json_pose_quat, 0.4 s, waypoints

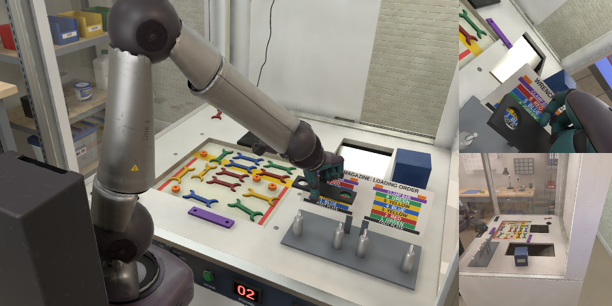R 457 -257 157, 12 -23 -96, 99 -2 13, 24, tips 17 20 107, 17 73 107, 6 45 64, -10 43 56, -22 41 51. Base. Camera -337 -417 693, 78 40 -49, 46 -89 1
{"arm": {"position": [0.457, -0.257, 0.157], "rotation": [0.127, 0.714, 0.688, -0.037], "gripper": 0.024, "thumb": [0.017, 0.020, 0.107], "index": [0.017, 0.073, 0.107], "middle": [0.006, 0.045, 0.064], "ring": [-0.010, 0.043, 0.056], "little": [-0.022, 0.041, 0.051]}, "base": [0.000, 0.000, 0.000]}

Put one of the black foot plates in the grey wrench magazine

{"arm": {"position": [0.457, -0.258, 0.067], "rotation": [0.105, 0.707, 0.695, -0.071], "gripper": 0.009, "thumb": [0.016, 0.023, 0.106], "index": [0.018, 0.069, 0.106], "ring": [-0.011, 0.043, 0.057]}}
